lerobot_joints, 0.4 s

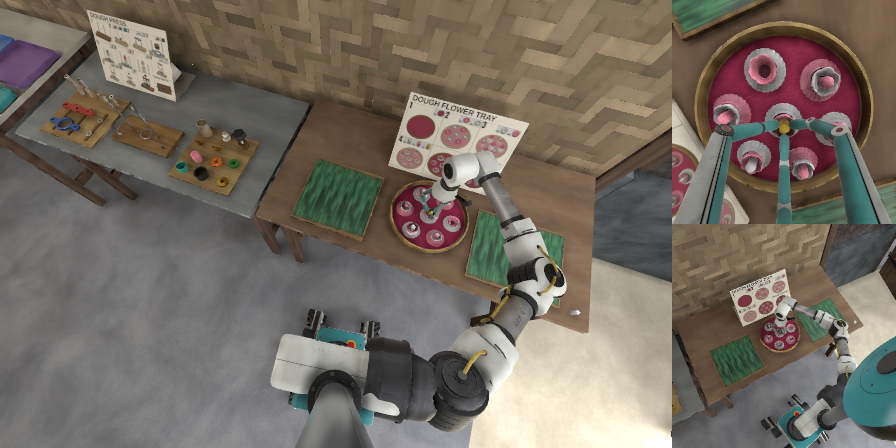R joints 65 43 -65 75 -110 92 87, 608 -251 48, 0 0 -100, -51 86 0, 18, tips 0 -15 201, 13 8 201, -13 8 201. Torso joints 377. Base. Camera 56 3 1078, 38 8 -92, 20 -98 -1
{"j1.pos": 65.4, "j2.pos": 42.6, "j3.pos": -64.7, "j4.pos": 74.6, "j5.pos": -110.5, "j6.pos": 91.5, "j7.pos": 87.0, "grip.pos": 10, "thumb_x.pos": 0.0, "thumb_y.pos": -14.7, "thumb_z.pos": 200.8, "index_x.pos": 13.1, "index_y.pos": 8.2, "index_z.pos": 200.7, "middle_x.pos": -13.3, "middle_y.pos": 8.3, "middle_z.pos": 200.7, "t1.pos": 376.6, "forward.pos": 0.0, "left.pos": 0.0, "turn_left.pos": 0.0}

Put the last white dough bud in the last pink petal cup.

{"j1.pos": 67.5, "j2.pos": 48.2, "j3.pos": -62.9, "j4.pos": 79.8, "j5.pos": -107.5, "j6.pos": 95.6, "j7.pos": 86.5, "grip.pos": 21, "thumb_x.pos": 0.0, "thumb_y.pos": -25.2, "thumb_z.pos": 199.8, "index_x.pos": 21.1, "index_y.pos": 12.2, "index_z.pos": 199.7, "middle_x.pos": -21.3, "middle_y.pos": 12.8, "middle_z.pos": 199.7, "t1.pos": 376.7, "forward.pos": 0.2, "left.pos": -0.1, "turn_left.pos": 0.0}
